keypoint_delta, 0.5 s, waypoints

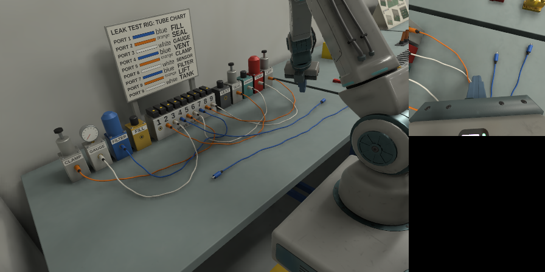R 332 422 963, 22 91 36, 86 -1 -51, 0. Base. Camera 1353, -6 52 85, 99 12 0

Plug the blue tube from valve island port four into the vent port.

R564509521500499508530499471 B500500500
